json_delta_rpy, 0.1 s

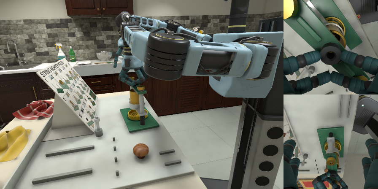R 527 -71 241, -10 24 -97, -92 -38 0, 112, tips 18 -66 131, 19 66 131, -19 66 131, -19 -66 131. L 458 107 174, 0 0 -100, -97 23 0, 25, tips 19 20 109, 19 -21 108, -19 -6 108, -19 6 107. Base. Camera 295 754 377, 19 -92 -34, -98 -18 -4

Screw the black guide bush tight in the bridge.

{"left": {"position": {"x": 0.4, "y": 0.0, "z": 0.0}, "rotation": {"roll": 0.0, "pitch": 0.0, "yaw": -4.6}, "grip": 0.09}}
